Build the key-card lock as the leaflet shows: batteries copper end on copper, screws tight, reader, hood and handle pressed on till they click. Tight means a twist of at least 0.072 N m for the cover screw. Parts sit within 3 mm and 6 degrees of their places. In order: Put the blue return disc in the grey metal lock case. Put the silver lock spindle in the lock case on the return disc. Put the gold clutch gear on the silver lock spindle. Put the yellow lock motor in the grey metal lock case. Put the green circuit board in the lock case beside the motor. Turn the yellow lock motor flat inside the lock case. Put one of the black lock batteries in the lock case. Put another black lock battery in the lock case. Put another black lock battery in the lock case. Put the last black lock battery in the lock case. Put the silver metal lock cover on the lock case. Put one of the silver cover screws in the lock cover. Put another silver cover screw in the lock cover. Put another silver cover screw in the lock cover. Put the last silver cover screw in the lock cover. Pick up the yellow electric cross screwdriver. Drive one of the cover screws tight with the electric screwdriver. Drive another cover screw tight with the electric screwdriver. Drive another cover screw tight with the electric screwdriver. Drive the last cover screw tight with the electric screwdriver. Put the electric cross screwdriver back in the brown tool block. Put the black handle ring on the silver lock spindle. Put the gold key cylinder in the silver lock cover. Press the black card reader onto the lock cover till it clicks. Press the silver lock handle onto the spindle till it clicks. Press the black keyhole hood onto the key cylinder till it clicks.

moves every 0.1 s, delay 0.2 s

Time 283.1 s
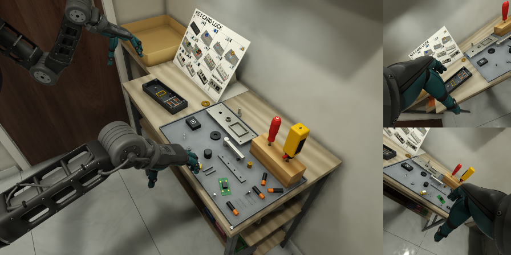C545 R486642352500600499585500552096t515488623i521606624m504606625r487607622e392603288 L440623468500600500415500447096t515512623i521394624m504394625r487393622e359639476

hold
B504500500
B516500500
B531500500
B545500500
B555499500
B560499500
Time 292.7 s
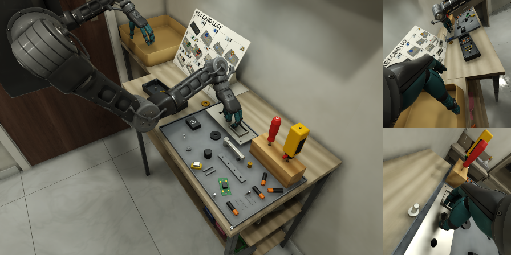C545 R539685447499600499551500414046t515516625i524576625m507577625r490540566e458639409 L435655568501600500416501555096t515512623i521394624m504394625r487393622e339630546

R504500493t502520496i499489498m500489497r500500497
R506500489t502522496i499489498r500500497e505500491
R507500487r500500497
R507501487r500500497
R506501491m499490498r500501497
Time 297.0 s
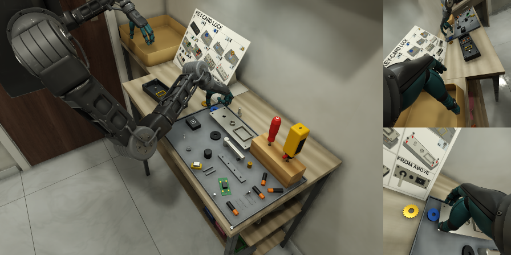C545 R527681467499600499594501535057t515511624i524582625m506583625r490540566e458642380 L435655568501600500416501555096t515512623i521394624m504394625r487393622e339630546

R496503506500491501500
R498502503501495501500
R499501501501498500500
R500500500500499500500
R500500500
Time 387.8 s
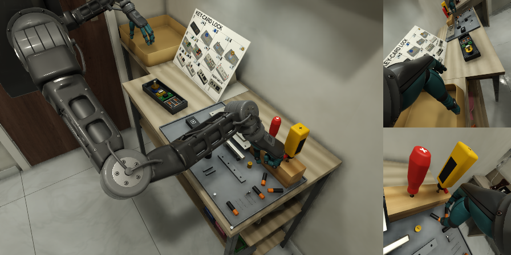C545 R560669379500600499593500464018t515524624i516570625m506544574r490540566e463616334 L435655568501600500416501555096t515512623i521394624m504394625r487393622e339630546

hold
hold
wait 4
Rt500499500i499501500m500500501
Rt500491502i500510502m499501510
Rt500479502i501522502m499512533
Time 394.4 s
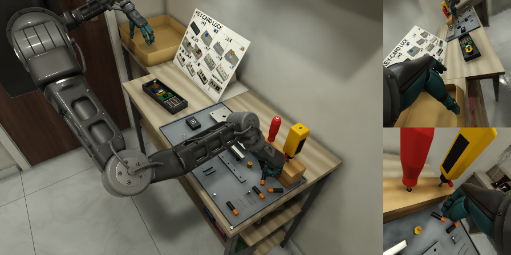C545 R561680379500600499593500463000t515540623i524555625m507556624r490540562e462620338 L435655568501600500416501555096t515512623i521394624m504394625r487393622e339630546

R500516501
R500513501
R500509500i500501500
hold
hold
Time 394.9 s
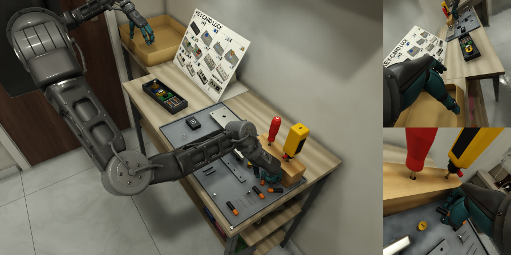C545 R560688379500600499593500464024t515527624i523566625m507567625r490540566e461623340 L435655568501600500416501555096t515512623i521394624m504394625r487393622e339630546

hold
R500500500
R500499500
hold
Rt500504500i500495500m500495500
hold
Rt500504500i500495500m500495500
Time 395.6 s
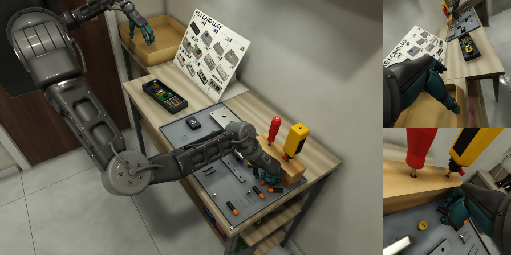C545 R561688379500600499593500464022t515528624i524565625m507566625r490540566e461623340 L435655568501600500416501555096t515512623i521394624m504394625r487393622e339630546

Rt499504500i500495500m500495500
Ri500495500m500495500
Rt500504500i500494500m500495500
Rt500501499i500499499m500499499
Rt501506498i499498498m500498498r500500499
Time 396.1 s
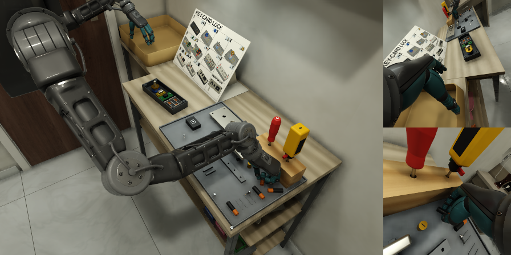C545 R561688379500600499593500464011t515532624i524558626m507559626r490540566e461623340 L435655568501600500416501555096t515512623i521394624m504394625r487393622e339630546

Rt501511497i499496498m499496498r500500497
Rt501512497
R500499500i499495499r500500497
R500495500i499494498m500495498r500500497
R500489500r500500497
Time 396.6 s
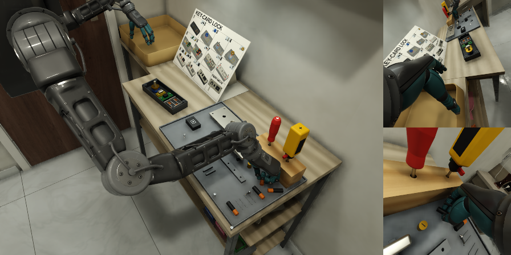C545 R561688379500600499593500464009t515534624i524558625m506558625r490540563e461623340 L435655568501600500416501555096t515512623i521394624m504394625r487393622e339630546

R501480500r500500497
R501474500
R500478499r500501497
R499487500
R500494500
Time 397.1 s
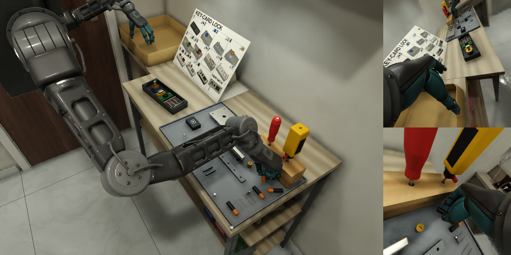C545 R561679379500600499593500464009t515534624i524557625m506558625r490540559e462620337 L435655568501600500416501555096t515512623i521394624m504394625r487393622e339630546

Rr500501499
hold
hold
Rr499501499
hold
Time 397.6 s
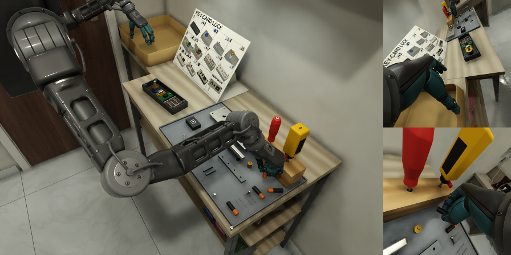C545 R561677379500600499593500464009t515534624i524557625m506558625r490542556e462619337 L435655568501600500416501555096t515512623i521394624m504394625r487393622e339630546

hold
R486496517500495502500e499496495
R472493534501490504500
R465492541501488505500
R465492541501488506500
R466492542500488506500
R466493542500488505500
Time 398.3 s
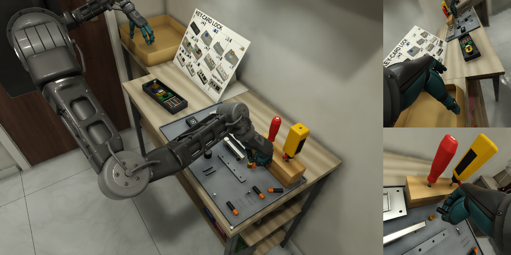C545 R549675392494600500597505477009t515534624i524557625m506558625r489543556e461619335 L435655568501600500416501555096t515512623i521394624m504394625r487393622e339630546

R466495542500488505500
R466496542500487506500e504506510
R466496542500487506500
R466497542500488506500
R465499542499488505500
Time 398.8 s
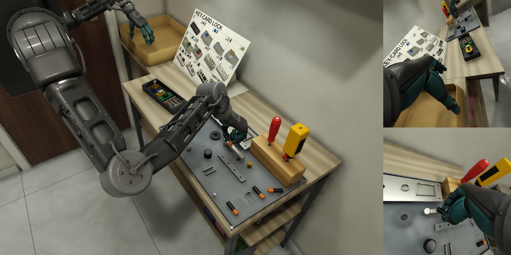C545 R529671416484599497599516501009t515534624i524557625m506558625r489543556e463623341 L435655568501600500416501555096t515512623i521394624m504394625r487393622e339630546

R465500542499488505500
R466501542499488505500
R466502542499488505500
R466503543499488505500
R466504542498488505500
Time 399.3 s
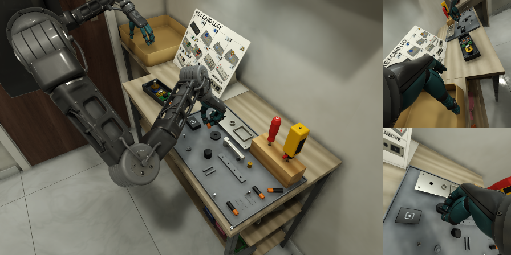C545 R513672436477597491595524520009t515534624i524557625m506558625r489543556e464630353 L435655568501600500416501555096t515512623i521394624m504394625r487393622e339630546

R466505542498488505500e505511533
R466506542498488505500e504509535
R466508542498488505500
R465509542497488505500
R465509542497488504500
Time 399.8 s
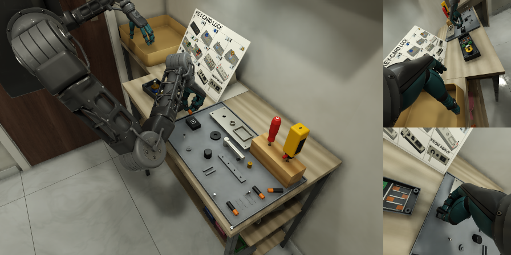C545 R493675460471594481585534541009t515534624i524557625m506558625r489543556e466636372 L435655568501600500416501555096t515512623i521394624m504394625r487393622e339630546

R467509540498488504500
R474508532498490503500
R482505522499493502500
R490502513500497501500
R494502507500498501500
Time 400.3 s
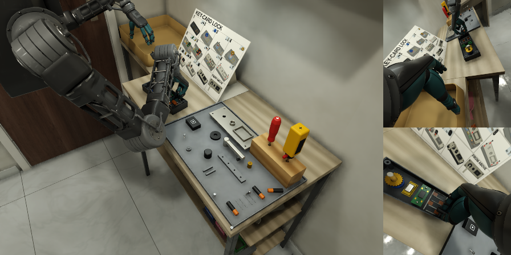C545 R477679478470591471573542554009t515534624i524557625m506558625r489543556e464639389 L435655568501600500416501555096t515512623i521394624m504394625r487393622e339630546

hold
R499500501
R500500500
hold
hold
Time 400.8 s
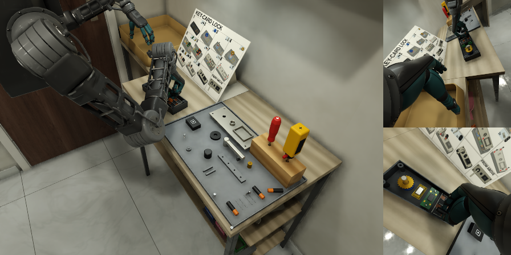C545 R476680480469590470572542555009t515534624i524557625m506558625r489543556e463639391 L435655568501600500416501555096t515512623i521394624m504394625r487393622e339630546

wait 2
R500506499501501501500
R500512499
R500515499502502502500
R500513500503501502500
R501509499502501501500
hold
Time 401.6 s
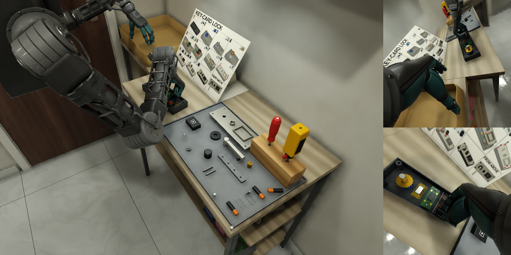C545 R476684480467590473572543555009t515534624i524557625m506558625r489543556e462640389 L435655568501600500416501555096t515512623i521394624m504394625r487393622e339630546

R500501500
R500501501
hold
Rt501508498i499496499
R501500501t500503499i500499499m500498499
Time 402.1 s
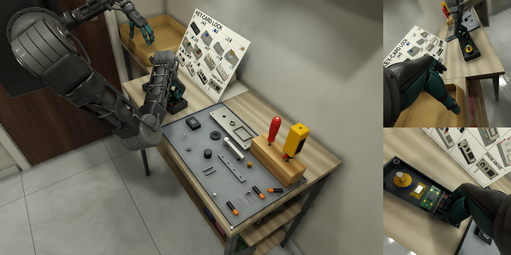C545 R476686479466591474572542555009t515534624i524557625m506558625r489543556e461641389 L435655568501600500416501555096t515512623i521394624m504394625r487393622e339630546

R502501501t500499500i500501500m500501500
R501501501t500497500i500503500m500504500
R500498500m500503500
R500485500t500499500i500503500m500503500r500499502
R500473500r500499505
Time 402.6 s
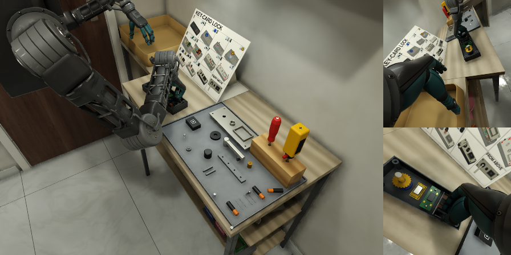C545 R476686480466591474572542555014t515531624i524560625m506561625r489543556e461640389 L435655568501600500416501555096t515512623i521394624m504394625r487393622e339630546

R501474500r501499505
R500485500i500501500r501499506
R500494500r500499505
Rr500499504
R500499500
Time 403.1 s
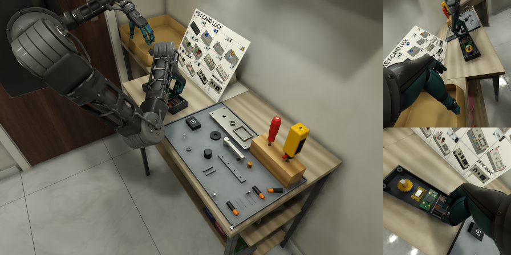C545 R476677480466591474572542555016t515531624i524562625m506562625r490541563e463639390 L435655568501600500416501555096t515512623i521394624m504394625r487393622e339630546

Rr500500501
Rr500500501
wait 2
R509497480501507499500e503499480
R517493460501515497500
R521492448501519496500
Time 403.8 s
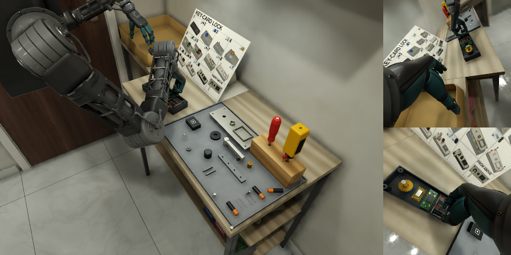C545 R477676478466591476574542553016t515531624i524562625m506562625r490540566e464639387 L435655568501600500416501555096t515512623i521394624m504394625r487393622e339630546

R520492449502519496500
R520493451502518496500
R520493451501518495500
R520494450500518495500
R520495451500518496500
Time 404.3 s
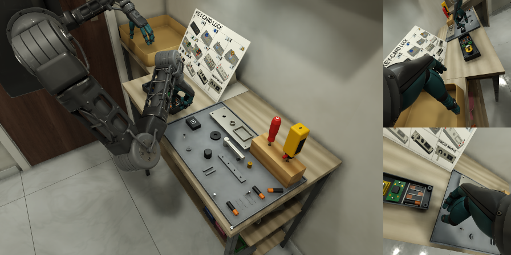C545 R489672449469595492592532522016t515531624i524562625m506562625r490540566e461637363 L435655568501600500416501555096t515512623i521394624m504394625r487393622e339630546

R520497451500518496500
R520498451500518496500e491483462
R520498451499518495500e491481463
R520498451499519495500
R520500451499519495500
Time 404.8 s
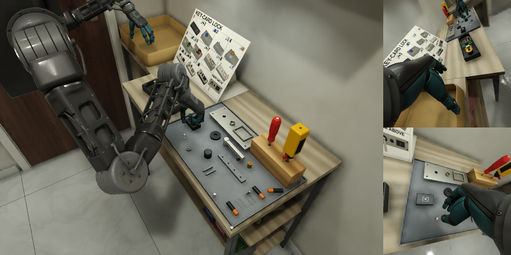C545 R499670426475597500597525494016t515531624i524562625m506562625r490540566e456629342 L435655568501600500416501555096t515512623i521394624m504394625r487393622e339630546

R519501452499518496500
R519502452498518496500
R520503451498518495500
R520504451497518495500
R520504451497518496500e489489486
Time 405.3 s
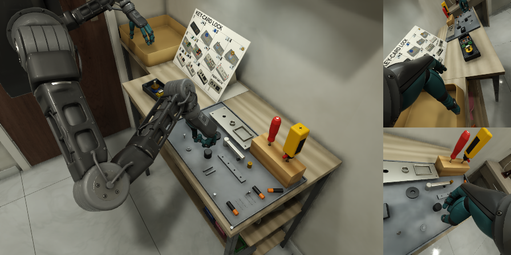C545 R511670398485599506590516459016t515531624i524562625m506562625r490540566e448621328 L435655568501600500416501555096t515512623i521394624m504394625r487393622e339630546

R520505452497519496500e490492490
R520506452497519496500
R519507453496518496500
R519508453496518496500
R520509452496518496500e497500499
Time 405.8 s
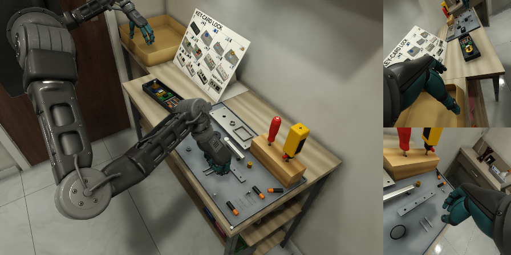C545 R521673375493600504574508433016t515531624i524562625m506562625r490540566e442617323 L435655568501600500416501555096t515512623i521394624m504394625r487393622e339630546

R519509454496517497500
R516506464497514497500
R510504476498509498500
R505503487498505499500
R503502493499503500500
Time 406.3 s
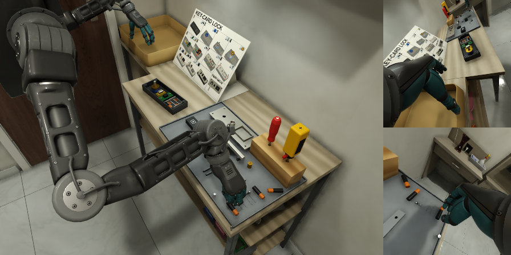C545 R529677354499600500554501416016t515531624i524562625m506562625r490540566e441618323 L435655568501600500416501555096t515512623i521394624m504394625r487393622e339630546

hold
R501500499
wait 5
Rt500499501i500502501
Rt500490502i499513503m499493494
Rt500475502i498528502m499482476
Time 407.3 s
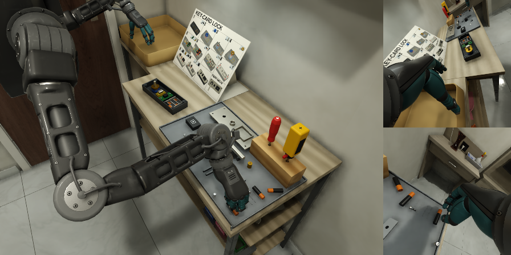C545 R530677352499600500551500414017t515531624i524563625m506562625r490540566e441619324 L435655568501600500416501555096t515512623i521394624m504394625r487393622e339630546

Rt500464499i495535498m500481459
Rt500468497i492529496m501491460
Rm501500477
Rt500492498m500501491
Rm500500497
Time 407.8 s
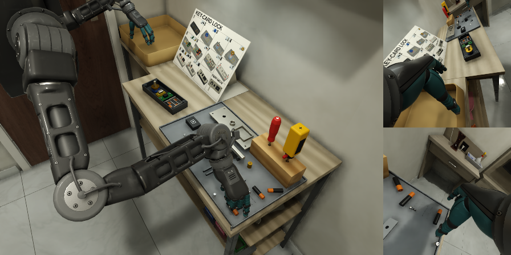C545 R530677352499600500551500414068t515491624i516604624m506543577r490540566e441619324 L435655568501600500416501555096t515512623i521394624m504394625r487393622e339630546

hold
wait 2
R500504500t500510501i499483502
R500509500499500499500t500511501i499481502
R500511501t500514501i500484501
R501511500t500512500i500495500
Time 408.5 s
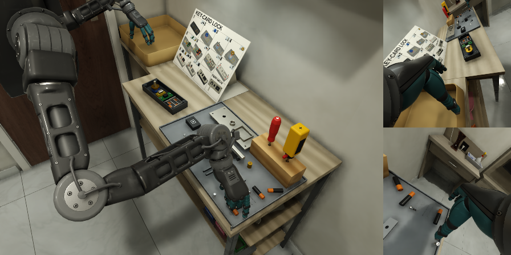C545 R530679352499600499551500414055t515497624i514591625m506543574r490540566e441619324 L435655568501600500416501555096t515512623i521394624m504394625r487393622e339630546

R501511500t500503500i500498500e502501501
R501511500t501506500i501492500m500500498r500500498
R500513500t500501500i500498500m500501500r500500499
R500515500t500507500i500495500m500500499
R500512500t500501500i500504500m500500501r500500501
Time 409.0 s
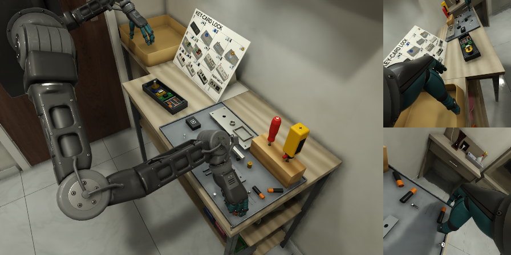C545 R531686352500600499551499414040t515508625i515582625m506544574r490540565e442621325 L435655568501600500416501555096t515512623i521394624m504394625r487393622e339630546

R500507500i500503500
hold
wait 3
R500499500
hold
hold
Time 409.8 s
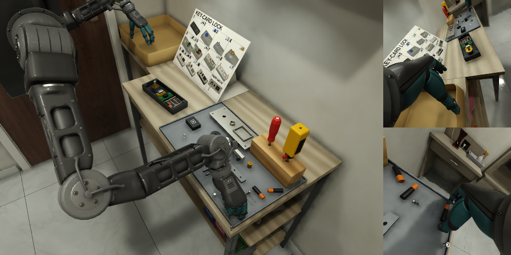C545 R531688352500600499551499414040t515509625i515584625m506543574r490540566e442622326 L435655568501600500416501555096t515512623i521394624m504394625r487393622e339630546

Rt500504500i500495500
hold
Rt500504500i500495500
Rt500503500i500495500
Rt500503500i500495500
Rt500504500i500495500
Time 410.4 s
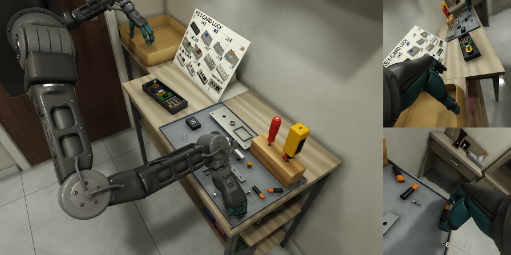C545 R531688352500600499551499414033t515513625i515578626m506543574r490540566e442622326 L435655568501600500416501555096t515512623i521394624m504394625r487393622e339630546

Rt500501500i500498500
Rt500507499i501493499m500500499r500500499
Rt501513498i502486497m500500497r500500497
Rt501517497i502483496
R500499500m500500497r500500497
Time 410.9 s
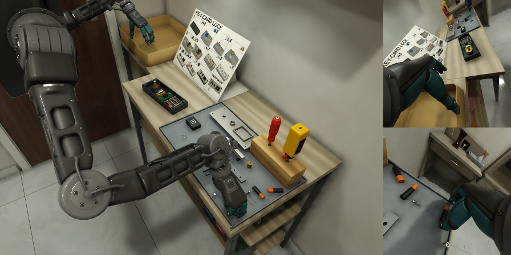C545 R531688352500600499551499414029t515515624i515575625m506544573r490540565e442622326 L435655568501600500416501555096t515512623i521394624m504394625r487393622e339630546

R500495500t501519497i501483497m500500497r500500497
R500489500m500500497
R500480500m500500497r500500497
R500474500e501490493
R500478500t501518497m500500497r500501497
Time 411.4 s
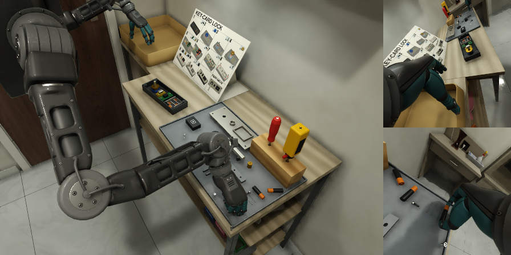C545 R531682352500600499551499414029t515515624i514575625m506544568r490540559e442621325 L435655568501600500416501555096t515512623i521394624m504394625r487393622e339630546

R500486499
R500494500m500500497r500501498
hold
hold
Ri503482496m500501499r500502499
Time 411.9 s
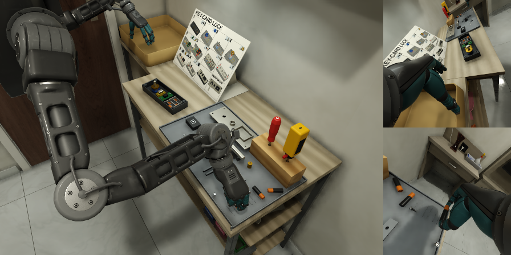C545 R531677352500600499551499414029t515515624i514575625m506544564r490542556e442618324 L435655568501600500416501555096t515512623i521394624m504394625r487393622e339630546

hold
hold
hold
hold
R496498511499493501500
R492497522498485502500
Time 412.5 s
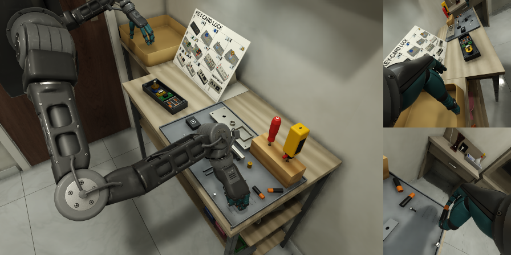C545 R531677352500600499551499414029t515515624i516575625m506545563r490543555e442618324 L435655568501600500416501555096t515512623i521394624m504394625r487393622e339630546

R490496527498481502500
R490496527497481502500e503489493
R490496527497481502500e505489494
R490496527498481502500e506489495
R490497528498481502500
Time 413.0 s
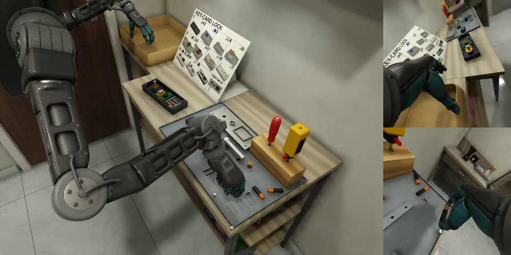C545 R527675363498600494573497432029t515515624i516575625m506545563r490543555e443614321 L435655568501600500416501555096t515512623i521394624m504394625r487393622e339630546

R490496527497481502500
R491496527497481502500
R490496527498481502500
R490497527498481502500
R490497527497481501500e510493500
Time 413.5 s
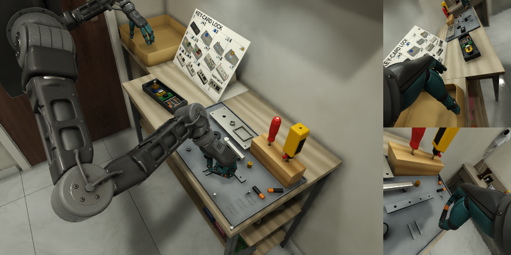C545 R521673379497599487593498464029t515515624i516575625m506545563r490543555e447610320 L435655568501600500416501555096t515512623i521394624m504394625r487393622e339630546

R490498528497481500500e511494501
R490498527497481501500
R490498527497481501500
R490498527497481500500
R490498528498481500500
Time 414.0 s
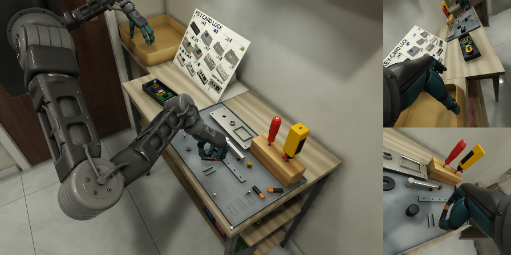C545 R516672392501598481600498495029t515515624i516575625m506545563r490543555e452608321 L435655568501600500416501555096t515512623i521394624m504394625r487393622e339630546

R490498527498481500500
R489499527497481499500
R489499527497481499500
R489500527497481499500
R490500527498481499500
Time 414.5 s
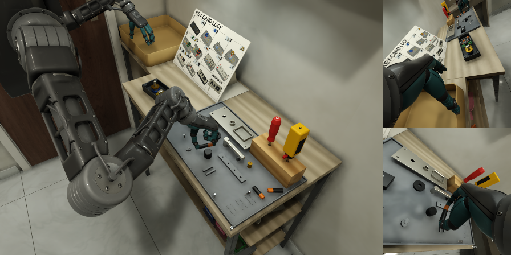C545 R511671406509597477595498530029t515515624i516575625m506545563r490543555e455610324 L435655568501600500416501555096t515512623i521394624m504394625r487393622e339630546

R489500527498481499500t502518497i501483496
R489500527498482499500
R489500527498481498500
R490501526498481498500
R490501526498481498500
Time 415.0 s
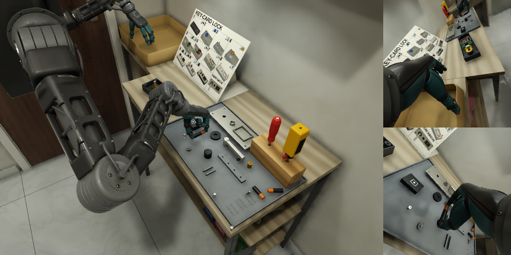C545 R506671422520595477578499563029t516515624i515575625m506545563r490543555e457615329 L435655568501600500416501555096t515512623i521394624m504394625r487393622e339630546

R489501526498481498500
R489502526498481497500
R489502526499481497500
R489502526499481497500
R490502526499481497500
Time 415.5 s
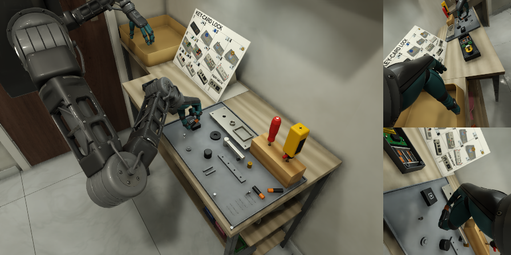C545 R501672434530593481554499584029t516515624i515575625m506545563r490543555e460619334 L435655568501600500416501555096t515512623i521394624m504394625r487393622e339630546

R490503525499481497500
R489503525499481497500
R489503525499481498500
R490503525500481497500e511501512
R490503526501481497500e511500512
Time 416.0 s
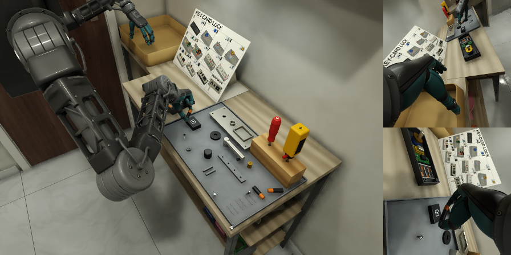C545 R496673448540591491522499597029t516515624i515575625m506545563r490543555e463622340 L435655568501600500416501555096t515512623i521394624m504394625r487393622e339630546

R490504525500481497500
R490504525500481497500
R490504525501481497500t500518497
R490505525501481497500
R490505525501481497500
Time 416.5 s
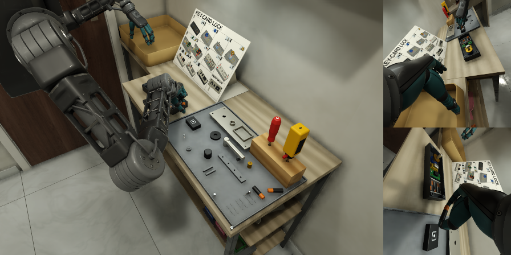C545 R491675463546589506487499599029t516515624i515575625m506545563r490543555e469623347 L435655568501600500416501555096t515512623i521394624m504394625r487393622e339630546

R490505525501481497500
R491505524501481498500
R491505524501481498500
R492505524501482497500
R493504520501485497500
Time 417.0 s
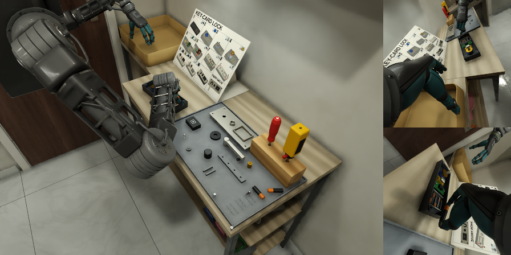C545 R486678476545586524454499589029t516515624i515575625m506545563r490543555e476622357 L435655568501600500416501555096t515512623i521394624m504394625r487393622e339630546

R494503515501489498500
R496502509501493499500
R498501505500496500500
R499501502
R500500501500499500500
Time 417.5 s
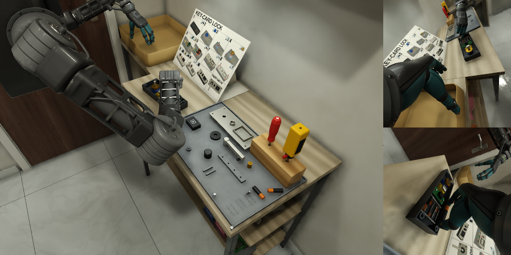C545 R482680485542584534436500577029t516515624i515575625m506545563r490543555e480621364 L435655568501600500416501555096t515512623i521394624m504394625r487393622e339630546

R500500500
hold
Rt499518497
hold
hold
